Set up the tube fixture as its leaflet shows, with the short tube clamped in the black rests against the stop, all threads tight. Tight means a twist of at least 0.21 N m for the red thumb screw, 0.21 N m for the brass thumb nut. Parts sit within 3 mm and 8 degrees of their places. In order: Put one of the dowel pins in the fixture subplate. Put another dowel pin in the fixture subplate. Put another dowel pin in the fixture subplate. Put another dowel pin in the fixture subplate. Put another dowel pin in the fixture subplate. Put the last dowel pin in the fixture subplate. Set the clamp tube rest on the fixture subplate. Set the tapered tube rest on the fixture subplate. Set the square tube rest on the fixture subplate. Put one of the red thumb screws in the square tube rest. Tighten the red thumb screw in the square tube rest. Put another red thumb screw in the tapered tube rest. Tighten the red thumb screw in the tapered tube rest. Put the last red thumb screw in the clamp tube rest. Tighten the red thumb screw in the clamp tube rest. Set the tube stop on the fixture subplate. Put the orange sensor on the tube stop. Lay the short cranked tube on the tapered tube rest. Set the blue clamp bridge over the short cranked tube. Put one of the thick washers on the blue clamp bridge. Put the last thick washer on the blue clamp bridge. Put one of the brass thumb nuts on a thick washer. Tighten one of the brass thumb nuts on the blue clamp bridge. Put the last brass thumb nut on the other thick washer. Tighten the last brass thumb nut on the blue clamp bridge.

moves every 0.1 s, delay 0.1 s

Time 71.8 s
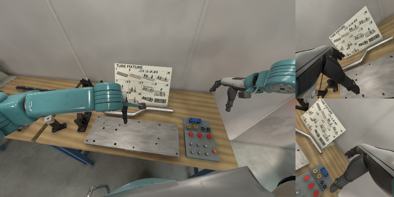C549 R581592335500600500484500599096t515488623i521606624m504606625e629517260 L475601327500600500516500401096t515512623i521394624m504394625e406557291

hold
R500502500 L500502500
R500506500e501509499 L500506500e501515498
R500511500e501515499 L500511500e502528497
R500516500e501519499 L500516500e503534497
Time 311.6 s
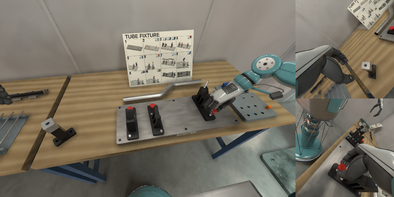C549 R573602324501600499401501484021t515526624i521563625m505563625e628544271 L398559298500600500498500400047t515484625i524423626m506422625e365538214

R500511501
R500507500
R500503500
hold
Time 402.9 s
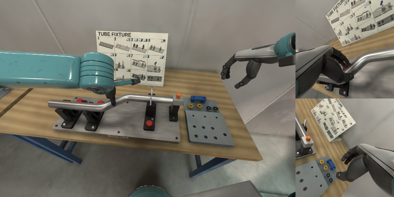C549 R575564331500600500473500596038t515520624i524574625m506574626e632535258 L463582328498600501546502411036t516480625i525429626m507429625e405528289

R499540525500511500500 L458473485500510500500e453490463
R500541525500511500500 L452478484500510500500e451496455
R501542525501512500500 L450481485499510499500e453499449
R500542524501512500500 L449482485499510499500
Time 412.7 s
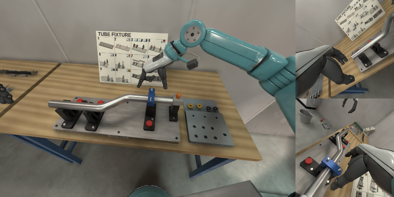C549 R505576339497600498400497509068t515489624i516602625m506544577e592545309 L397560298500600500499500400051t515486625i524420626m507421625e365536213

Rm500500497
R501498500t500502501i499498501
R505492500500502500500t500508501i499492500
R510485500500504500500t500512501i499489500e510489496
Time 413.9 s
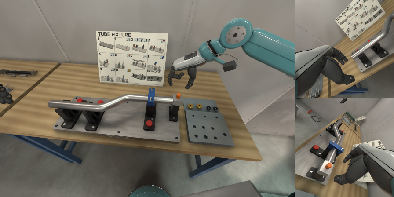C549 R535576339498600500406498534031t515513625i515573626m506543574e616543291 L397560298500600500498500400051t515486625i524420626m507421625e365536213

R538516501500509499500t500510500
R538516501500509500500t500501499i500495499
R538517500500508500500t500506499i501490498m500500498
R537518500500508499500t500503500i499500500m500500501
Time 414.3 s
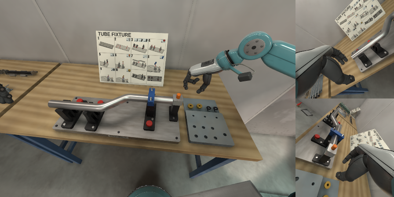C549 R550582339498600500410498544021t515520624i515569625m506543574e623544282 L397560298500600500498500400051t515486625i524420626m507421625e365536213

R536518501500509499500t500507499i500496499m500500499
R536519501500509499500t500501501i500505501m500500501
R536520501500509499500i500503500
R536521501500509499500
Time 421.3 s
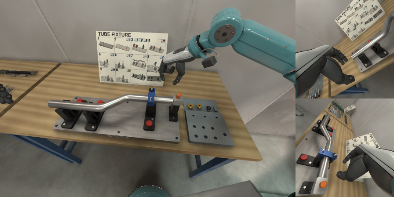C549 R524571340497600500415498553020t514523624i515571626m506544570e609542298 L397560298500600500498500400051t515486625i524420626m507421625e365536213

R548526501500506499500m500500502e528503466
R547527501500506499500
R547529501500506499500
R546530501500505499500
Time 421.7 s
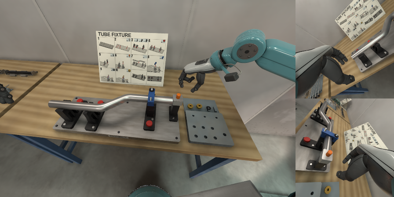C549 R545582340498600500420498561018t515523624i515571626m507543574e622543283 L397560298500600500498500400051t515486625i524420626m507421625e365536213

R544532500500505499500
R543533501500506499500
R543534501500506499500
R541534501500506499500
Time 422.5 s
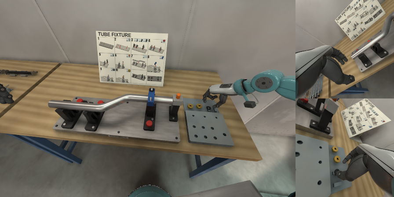C549 R579609340500600500431500572018t515523624i515571626m507543574e631542264 L397560298500600500499500400051t515486625i524420626m507421625e365536213

R500500500
hold
R500502500t500502500i500496500
R500511501t500504500i500494500
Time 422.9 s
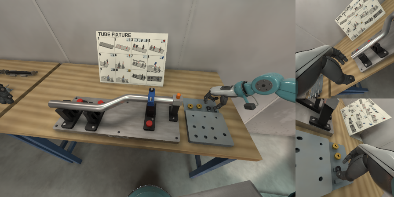C549 R580610340500600500432500573018t515524624i515571626m507543574e631543264 L397560298500600500499500400051t515486625i524420626m507421625e365536213

R500520501t500504500i500494500
R500515500t500504500i500493499
R500505500t500504500i501493500
hold
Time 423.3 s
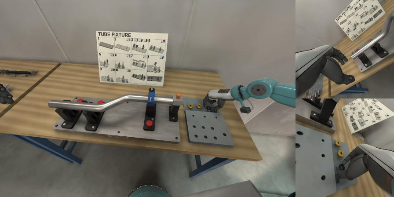C549 R580616340500600500431500573011t516528624i515564626m507543574e631544265 L397560298500600500499500400051t515486625i524420626m507421625e365536213

R500500500t500502499i500497499
Rt500506498i500494497m500500497
hold
Rt500508498i501494498m500500497
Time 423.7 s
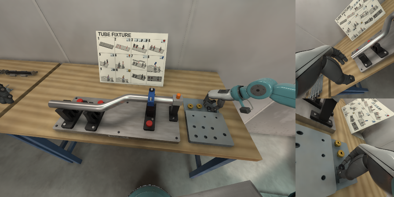C549 R580616340500600500431500573009t515528624i515561625m507543573e631544265 L397560298500600500499500400051t515486625i524420626m507421625e365536213

Rt501508499m500500497
R500498500m500500497
R500486500t501507499m500500497
R499471500500498500500
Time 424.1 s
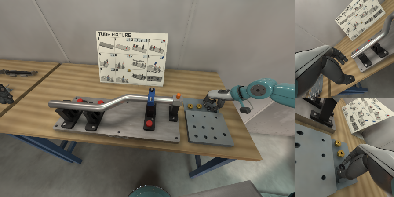C549 R580615340500600500431500573009t515529624i515562625m507544569e631544264 L397560298500600500499500400051t515486625i524420626m507421625e365536213

R495458499500496500500m500500497
R490451498500495500500
R483450497500495500500
R477452495499495500500m500501499
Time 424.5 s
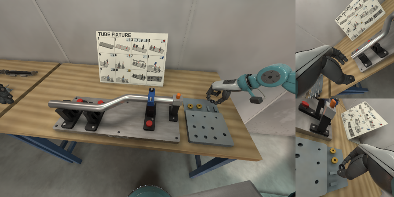C549 R578599340500600500428500570009t515529624i515562625m507544566e631541263 L397560298500600500499500400051t515486625i524420626m507421625e365536213

R470457494499495500500
R463462493500495500500
R457468492500495500500e491500524
R453474491500495500500e487499529
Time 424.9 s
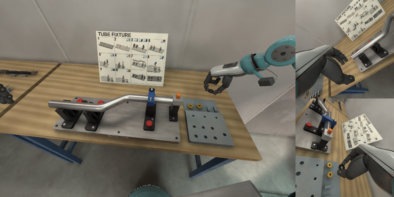C549 R566580338501600500423500564009t515529624i515562625m507544565e630541268 L397560298500600500499500400051t515486625i524420626m507421625e365536213

R451480490500494500500e483501533
R449486490500494500500e478501536
R448491490499495500500e475501537
R447494489500495501500e473500535
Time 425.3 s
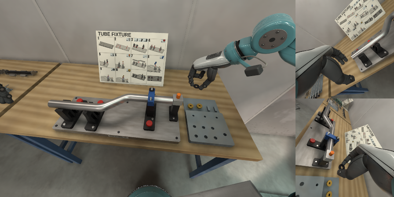C549 R542570333501600500418501557009t515529624i515562625m507545565e620540286 L397560298500600500499500400051t515486625i524420626m507421625e365536213

R446499489500495501500
R447502490500495500500
R447507490500494500500
R450510490500494500500
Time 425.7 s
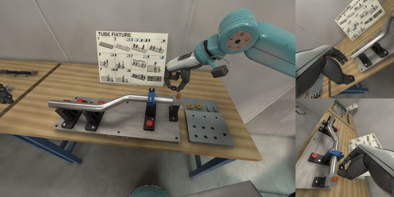C549 R522570329501600500414501551009t515529624i515562625m507545565e609541298 L397560298500600500499500400051t515486625i524420626m507421625e365536213

R460515492500496500500
R472516494500497501500
R486511497
R496504499
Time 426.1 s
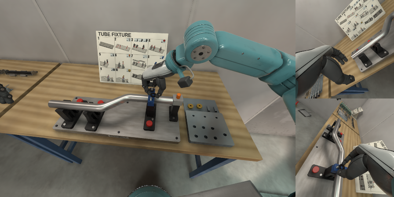C549 R503576326501600500411501545009t515529624i515562625m507545565e595545308 L397560298500600500499500400051t515486625i524420626m507421625e365536213

hold
hold
R500502501501500499500
R500504501
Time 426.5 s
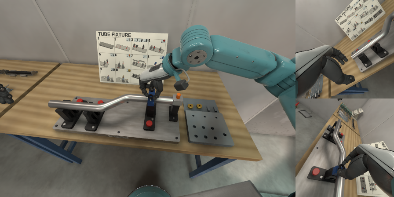C549 R503577326501600500411501545009t515529624i515562625m507545565e595545308 L397560298500600500499500400051t515486625i524420626m507421625e365536213

R500508501500500499500
R501511500
R501508500
Re501497500
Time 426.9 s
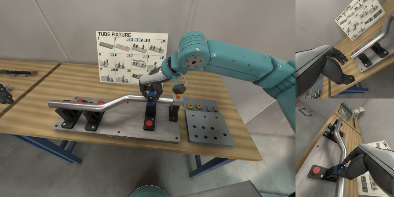C549 R503580326502600500411502545009t515529624i515562625m507545565e594546308 L397560298500600500499500400051t515486625i524420626m507421625e365536213

hold
hold
Rt501506499i500495499
R500500500t500502500i500498500
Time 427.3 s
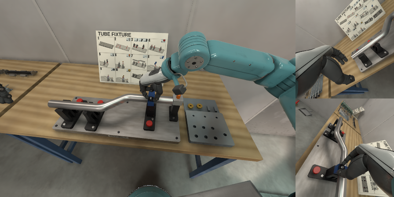C549 R503580326502600500411502545009t515529624i515562625m507545565e595545308 L397560298500600500499500400051t515486625i524420626m507421625e365536213

Rt500499500i500501500
R500499500t500498500
R500492500t500498500i500502500
R500486500t500498500i500502500
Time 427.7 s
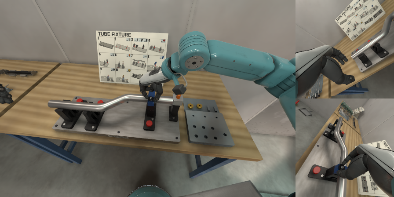C549 R503580326502600500411502545012t515527625i515563625m507545565e595545308 L397560298500600500499500400051t515486625i524420626m507421625e365536213

R500490500t500495500i500506500m500500501
Rt500497500m500501503
Rm499501504
Ri500502500m499499507
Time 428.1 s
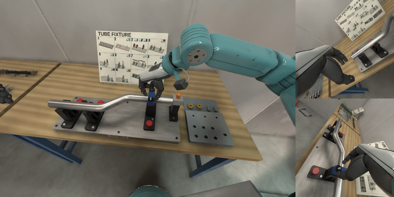C549 R503576326502600500411502545019t515523625i515569625m507545567e594543308 L397560298500600500499500400051t515486625i524420626m507421625e365536213

Rm500499505
Rt500496501i500506501m500499507
Rt500486502i500516502m499504523
Rt500474500i503526500m498525544
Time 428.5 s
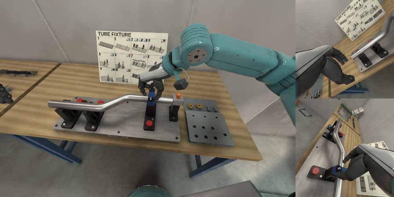C549 R503576326502600500411502545023t515521625i515574626m506543575e594543308 L397560298500600500499500400051t515486625i524420626m507421625e365536213

Rt500471498i504524499m497551546
Rt500478496i504518497m499558528
Ri503510498m500532509
Rt500496499m501517500
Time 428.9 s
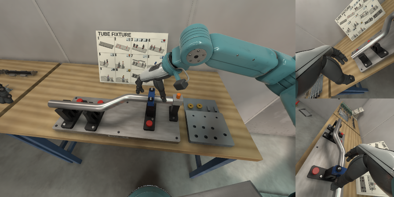C549 R503576326502600500411502545094t515490624i519602625m504596626e594543308 L397560298500600500499500400051t515486625i524420626m507421625e365536213

hold
hold
hold
R502489501500501500500t500503501i500498501m500498500
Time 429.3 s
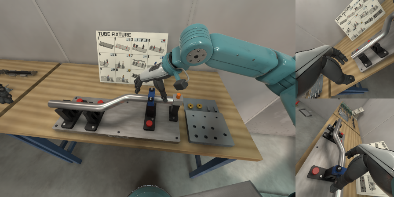C549 R503576326502600500411502545096t515488623i521606624m504606626e594543308 L397560298500600500499500400051t515486625i524420626m507421625e365536213

R506479502500503500500t500508501i500492501m500492499
R518479504500504500500t500511501i500488501m500489500
R530484507500504500500t500512501i501490500m500488500
R538496510500505500500t500512500m500488500
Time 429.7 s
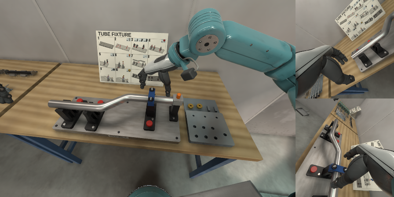C549 R511568328502600500413502550079t515499625i521593626m504595625e600540305 L397560298500600500499500400051t515486625i524420626m507421625e365536213

R540507511500505500500t500511500i500493499m500488500
R539516510500505500500t500511500i500490500m500488500
R538519510500505500500t500511500i500489500m500488500
R537521510500505500500t500510500i500489500m500495500
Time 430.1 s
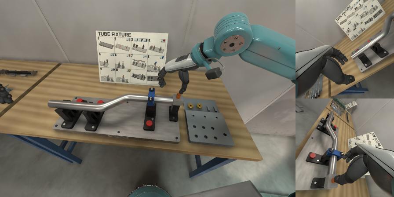C549 R525573332502600501417501555057t515511625i521584626m505581625e610542297 L397560298500600500498500400051t515486625i524420626m507421625e365536213

R537522510500505500500t500502500i500495500m500495500
R536524510500505500500t500502500i500495500
R535525509500505500500i500498500m500499500
R534526509500505500500t501506499i500495499m500498499
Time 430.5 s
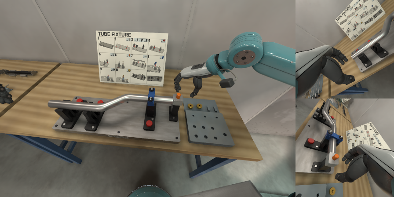C549 R543584336501600500422501562043t515517625i521575626m505575625e622545283 L397560298500600500498500400051t515486625i524420626m507421625e365536213

R534527509500506500500t500501500i500499500m500499500
R533528509500506500500t500504500i500497500m500498500
R532528509500505500500t500499500i500501500m499500500
R531529508500505500500
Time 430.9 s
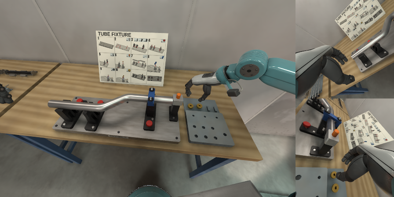C549 R556594339501600500426501568038t515520624i521573625m505574625e626545276 L397560298500600500499500400051t515486625i524420626m507421625e365536213

R529529507500505501500m500501500
R523526506500504501500
R516521504500503500500
R508512502
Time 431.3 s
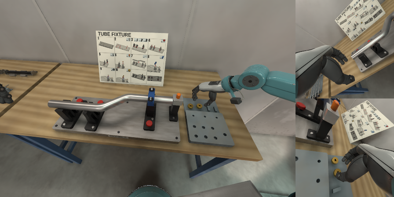C549 R567606342500600500431500572040t515519624i521574625m504574625e628546271 L397560298500600500499500400051t515486625i524420626m507421625e365536213

R503504501
hold
hold
R500506500501501500500
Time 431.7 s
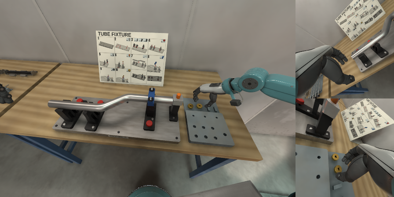C549 R568608343500600500431500573040t515519624i521574625m504574625e628546270 L397560298500600500499500400051t515486625i524420626m507421625e365536213

R500512501t500503500i500498500m500498500
R501516500t500505500i500496500m500495500
R500515500t500505500i500496500e498500504
R500509500t500504500i500496500m500495500e498499504
